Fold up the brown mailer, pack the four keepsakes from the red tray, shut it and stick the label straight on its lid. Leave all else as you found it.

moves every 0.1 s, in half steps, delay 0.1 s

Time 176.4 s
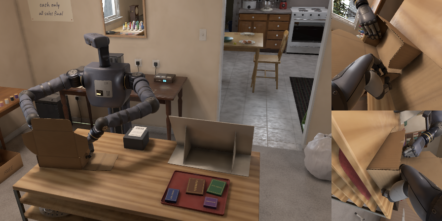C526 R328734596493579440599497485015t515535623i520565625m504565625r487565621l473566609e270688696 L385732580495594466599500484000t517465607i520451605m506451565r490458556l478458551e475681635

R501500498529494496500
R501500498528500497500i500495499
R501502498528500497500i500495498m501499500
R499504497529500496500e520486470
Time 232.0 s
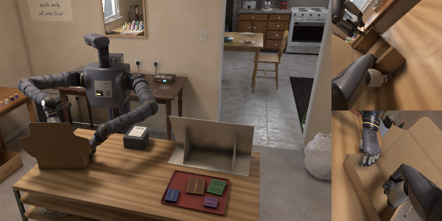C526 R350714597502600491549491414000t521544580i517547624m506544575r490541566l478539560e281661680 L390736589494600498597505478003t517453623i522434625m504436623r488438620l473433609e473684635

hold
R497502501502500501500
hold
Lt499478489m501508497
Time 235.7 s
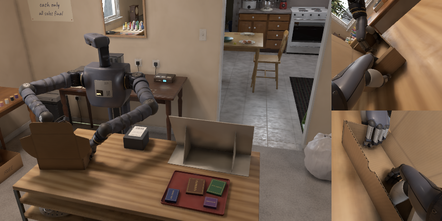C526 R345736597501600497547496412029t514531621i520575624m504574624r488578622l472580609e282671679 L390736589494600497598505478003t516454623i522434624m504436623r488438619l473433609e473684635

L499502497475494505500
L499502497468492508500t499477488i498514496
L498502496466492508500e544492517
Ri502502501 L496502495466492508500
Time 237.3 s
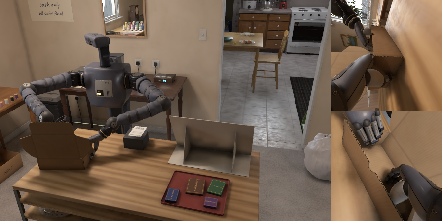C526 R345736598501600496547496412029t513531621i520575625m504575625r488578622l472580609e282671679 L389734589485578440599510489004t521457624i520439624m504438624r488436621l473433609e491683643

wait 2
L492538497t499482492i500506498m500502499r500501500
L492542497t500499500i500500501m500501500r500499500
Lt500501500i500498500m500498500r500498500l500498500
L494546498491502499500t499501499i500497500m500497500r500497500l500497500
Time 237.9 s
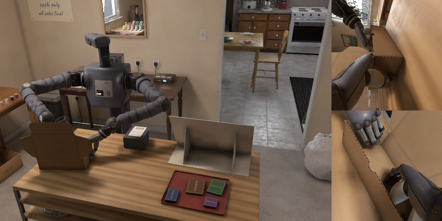C526 R345736598501600496547496412029t513530621i520575625m504575625r488578622l472580609e281671679 L389734589485578440599511489007t522460625i520438624m504438624r488436621l473433609e491683643

Lt499501499i500495500m500495500r500496500l500495500
Lt498509499i500491501m500491501r500492500l500492500
Lt495515499i500491501
Lt494515499i500495501m500497501r500497500l499498500
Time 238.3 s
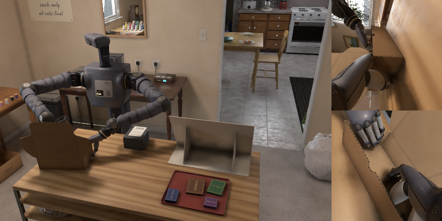C526 R345736598501600496547496412029t513530621i520575625m504575625r488578622l472580609e281671679 L388734589482577439598512487022t520468624i520431625m504430624r488429621l473426609e491683643

Lt496507500i500501501m500502501r500502501l499503500
Lt498500500
L501540498t500502500i501498500m500497500r499497500l500498501
L498524499t500503500
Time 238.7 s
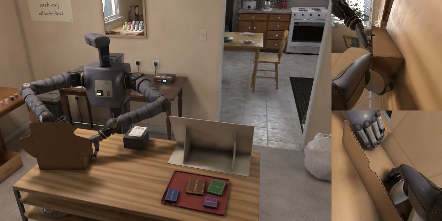C526 R345736598501600496547496412029t513531621i520575625m504575625r488578622l472580609e281671679 L388734589482577439598513487033t515477624i520429626m504430625r488429622l472427609e491683643

L497504498494498494500
L497482493498498492500i500499500r500499500
L498462489507496493500
L498458489516496494500
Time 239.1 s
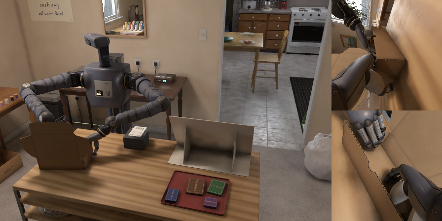C526 R345736598501600496547496412029t513530621i520575625m504575624r488578622l472580609e281671679 L387731589486579441599509488039t515480624i521426626m504426625r487425621l472424610e491683642

L498470492521498494500
L497484493516500498500
hold
hold
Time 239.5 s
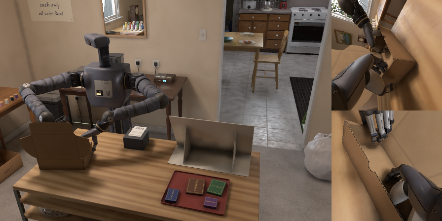C526 R345736598502600496547496412029t513530621i520575625m504575624r488578622l472580609e281671679 L387726589488586451599508490040t515481624i521426626m504426625r487425621l472424610e488677641

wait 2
L499504494501500498500
L501504496
L502502497
hold
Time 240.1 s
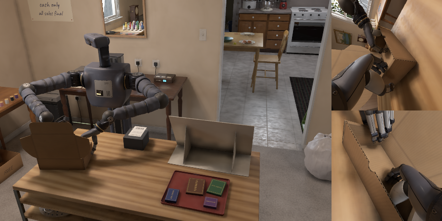C526 R345736598501600496547496412029t513530621i520575625m504575624r488578622l472580609e281671679 L387725589489586451599508490040t515481624i521426626m504426625r487425621l472424610e488677641

hold
hold
L499464502512500508500e509482504
L502426508523496516500e513474506
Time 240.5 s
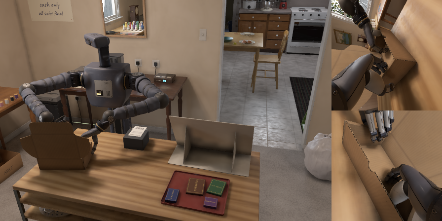C526 R345736598502600496547496412029t513530621i520575625m504575624r488578622l472580609e281671679 L388725590488587451599508490040t515481624i521426626m504426625r487425621l472424610e488677641

L502424504523486516500e512470508
L500448500519474511500
L499462497517466507500
L499464497516464506500
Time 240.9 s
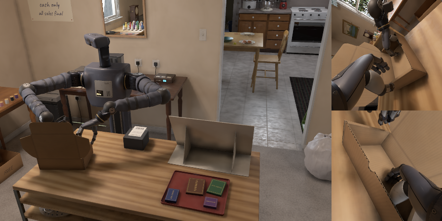C526 R345736598501600496547496412030t513530621i520575625m504575624r488578622l472580609e281671679 L388710592485592463598519506040t515481624i521426626m504426625r487425621l472424610e491670642

L501466496514464504500
L499468494513464506500
L499468494513464506500
L498464496513464506500
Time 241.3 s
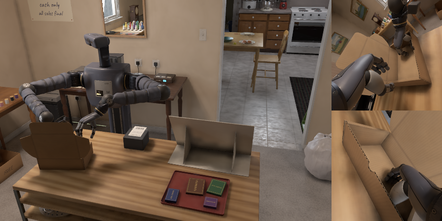C526 R345736598501600496547496412030t513530621i520575625m504575624r488578622l472580609e281671679 L389702592490595469592521534040t515481624i521426626m504426625r487425621l472424610e490665642

L498462496511464509500
L496462495507464512500
L496460492501464513500
L492460490497466515500
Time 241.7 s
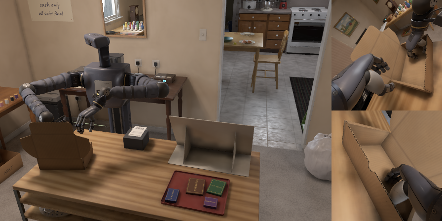C526 R345736598501600496547496412030t513530621i520575625m504575624r488578622l472580609e281671679 L388693592491596472578524558040t515481624i521426626m504426625r487425621l472424610e489661642

L489464488491470518500e494488498
L488464485484474521500e494492498
L487468484478478522500
L486474481475480519500
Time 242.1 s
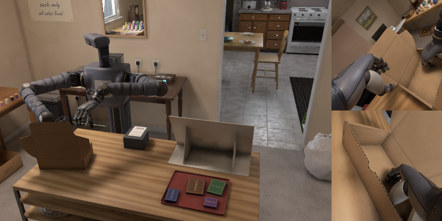C526 R345736598502600496547496412030t513530621i520575625m504575625r488578622l472580609e281671679 L386684590484591461560540570040t515481624i521426626m504426625r487425621l472424610e488658642

L484476480472484520500
L484476480472486520500
L484476480471486519500
L482476481471486519500
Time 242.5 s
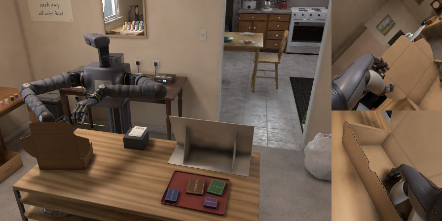C526 R345736598501600496547496412030t513530621i520575625m504575624r488578622l472580609e281671679 L383677587478578442544562566040t515481624i521426626m504426625r487425621l472424610e486662640

L479476481469486521500
L480478479469486521500e471522486
L481480478471486519500
L482480476471484519500
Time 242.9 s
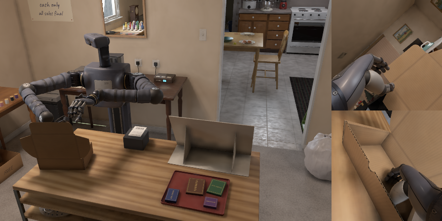C526 R345736598501600496547496412030t513530621i520575625m504575624r488578622l472580609e281671679 L379670583474559424527580553040t515481624i521426626m504426625r487425621l472424610e480668637

L482478476471484519500
L483480479472486517500
L489490483482492512500
L495500489
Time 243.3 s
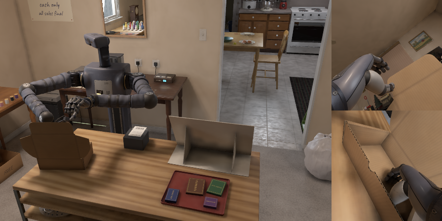C526 R345736598502600496547496412030t513530621i520575625m504575624r488578622l472580609e281671679 L376665580476539411510592537040t515481624i521426626m504426625r487425621l472424610e472673634

hold
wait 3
L498504492
hold
hold
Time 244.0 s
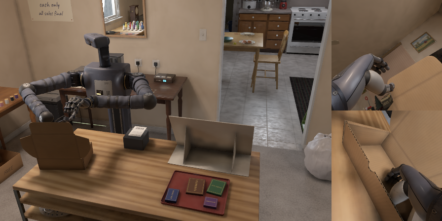C526 R345736598501600496547496412030t513530621i520575625m504575625r488578622l472580609e281671679 L376664579476537410509593536040t515481624i521426626m504426625r487425621l472424610e471674634

hold
Lt504498501i500496500m500499500
Lt529484498i501477499m500487503r500495501l500499500
Lt548463486i503453489m500462501r499480501l497490498
Lt545445468i504446478m500441490r497459496l493476493
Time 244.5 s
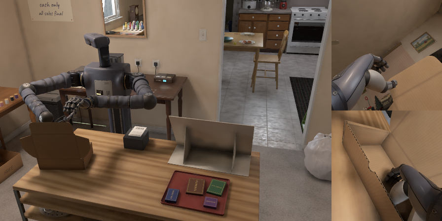C526 R345736598501600496547496412030t513530621i520575625m504575624r488578622l472580609e281671679 L376664579476537410509593536043t535472624i522410626m504416628r487422622l472423610e471674634

Lt517438457i504461477m500444479r496447483l490464483
Lt492452464i503479483m500468483r497459481l491466478
Lt486473479i501491491m500488491l496482487
Lt492492494i499500500m500499499
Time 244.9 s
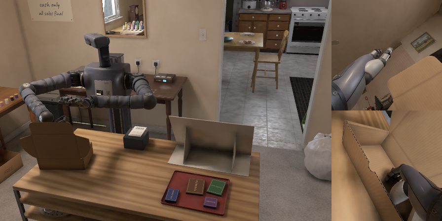C526 R345736598501600496547496412030t513530621i520575625m504575625r488578622l472580609e281671679 L376664579476537410509593536031t563402578i527360600m504354610r483364606l461382590e471674634

Lt498506505i493522519m500522513r500508506l500502502
Lt494521513i490556529m500569514r502545517l502520512
Lt484535512i493580521m501594480r505586496l510561510
Lt472542502i498563507m502571452r506582458l515575480
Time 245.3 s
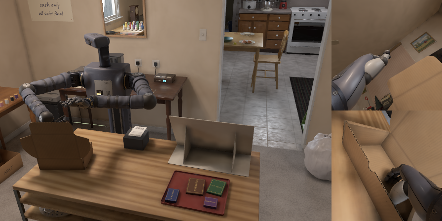C526 R345736598501600496547496412030t513530621i520575625m504575625r488578622l472580609e281671679 L376664579476537410509593536000t554412586i517400626m504406626r484395620l463395599e471674634

Lt473535494i500530498m501529456r505545447l511552460
Ll508518467
Lt492509497i500504499m501501494l503502487
Lt495503497i500504499r500500497l501500494
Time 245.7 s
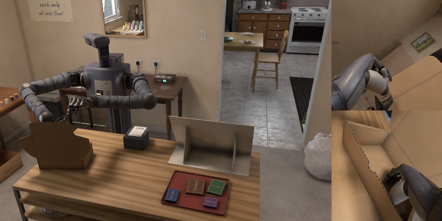C526 R345736598501600496547496412030t513530621i520575625m504575625r488578622l472580609e281671679 L376664579476537410509593536000t525453583i516447626m506456576r490460568l477462565e471674634

L495500482t497502498i500504499
L488492461i501503499e486488496
L482486447t499501499e482486495
L481484442i500501500e477488494
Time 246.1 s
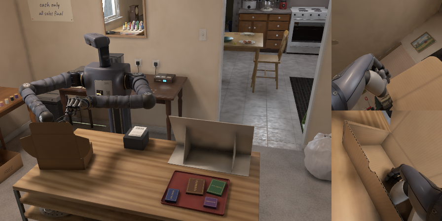C526 R345736598501600496547496412030t513530621i520575625m504575625r488578622l472580609e281671679 L374663575476537410509593536000t521455581i517452625m506457574r490460566l478462560e470673633

L483490438e479494496
L483506431e474498495
L488528439
L491546460
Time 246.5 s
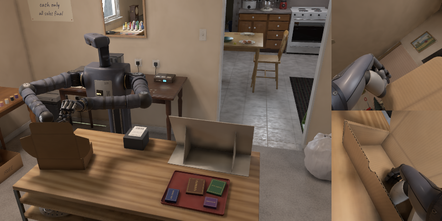C526 R345736598501600496547496412030t513530621i520575625m504575625r488578622l472580609e281671679 L371661562476537410509593536000t521456580i517453624m506457574r490460566l478462560e465672632

L496546499
L497528544
L499518569e515504503
L499526569
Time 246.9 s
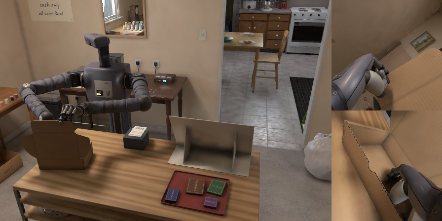C526 R345736598501600496547496412030t513530621i520575625m504575625r488578622l472580609e281671679 L370667567476537410509593536000t521456580i517450625m506457574r490460566l478462560e464676632

L499532562501500498500
L502538559i501504499
L503538545i501504499e508518503
L503540521i501505498e506512502
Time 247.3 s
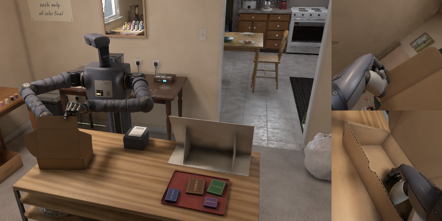C526 R345736598501600496547496412030t513530621i520575625m504575625r488578622l472580609e282671679 L371671582475536410509593535000t521456580i517450625m506456574r490460566l478462560e466678633

L501544498
L502552487
L501558481i500501500
L499560476i500503499
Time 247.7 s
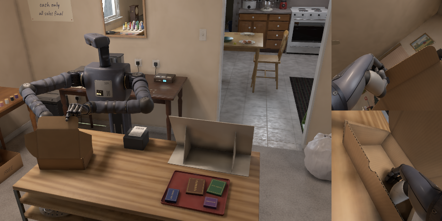C526 R345736598501600496547496412030t513531621i520576625m504576625r488578622l472580609e282671679 L371676585476536410509593535000t521456580i517448626m506456573r490460566l478462560e467681633

L499550476m499501502
L500544478i501510497
L499522490i502512496m500500501e500498500
L500486507i502510497
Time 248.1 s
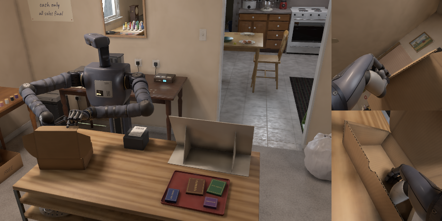C526 R345736598501600496547496412030t513530621i520575625m504575625r488578622l472580609e281671679 L371684583476537410509593535000t521456580i517451625m506457575r490460566l478462560e467685634

L506462523m500499500
L519458532i501505498
L529460532i500503499
L531462533i500502499e533474505
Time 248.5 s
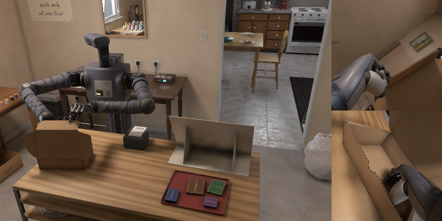C526 R345736598502600496547496412030t513530621i520575625m504575625r488578622l472580609e281671679 L374675589476537410510593536000t521456580i518457623m506456575r490460566l478462560e468682634

L538478511508500503500e539480509
L553508475522500507500i500499500e555492518
L558528450532500509500
L545530443535502512500i500498501
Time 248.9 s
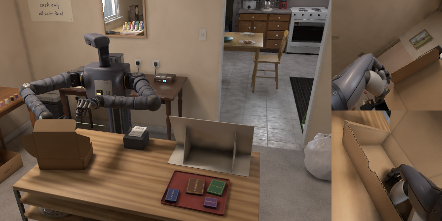C526 R345736598502600496547496412030t513530621i520575625m504575625r488578622l472580609e282671679 L384673590475545414507589545000t521457580i518457623m506456575r490460566l478462560e477678636

L529524445537502513500
L516520448538500511500
L512516450538500511500i499498501
L509516453538502511500i499498501e508484503
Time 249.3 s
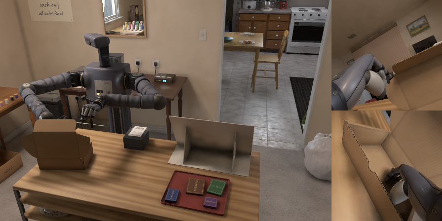C526 R345736598501600496547496412030t513530621i520575625m504575625r488578622l472580609e281671679 L390678580469564430500574567000t521456580i518454624m506456575r490460566l478462560e485678639

L510514456537502513500e506478502
L510514456537500513500e498486499
L510516456538500511500e497490498
L511516455538502511500
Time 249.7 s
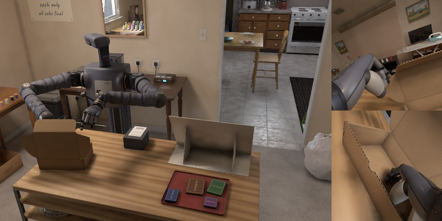C526 R345736598501600496547496412030t513530621i520575625m504575625r488578622l472580609e281671679 L392681572462578450495552585000t521456580i517453624m506456575r490460566l478462560e485675639

L516520455537502513500
L521522454537500513500
L531530451535500512500
L540538447535500512500
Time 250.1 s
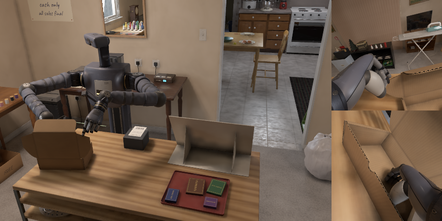C526 R345736598501600496547496412030t513530621i520575625m504575625r488578622l472580609e282671679 L395685565454585473492527596000t521456580i517453624m506456575r490460566l478462560e484673639

L552550443537500510500
L564558440532502509500
L555550450522502507500
L529528471
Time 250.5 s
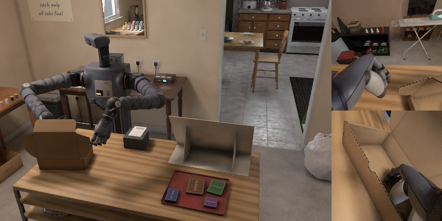C526 R345736598501600496547496412030t513530621i520575625m504575625r488578622l472580609e282671679 L407695555448585494492502600000t521456580i517453624m506456575r490460566l478462560e484675638

hold
hold
hold
L499506494
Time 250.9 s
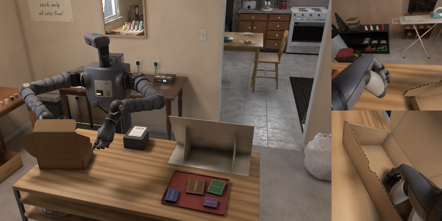C526 R345736598501600496547496412030t513530621i520575625m504575625r488578622l472580609e282671679 L409696553447585495492501600000t521456580i517453624m506456575r490460566l478462560e484677639

hold
L499506494
L499506494
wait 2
Li500499500
Lt500500508i499491503m500500504r500500501
Lt498508529i499473505m500499520r500502513l501501505
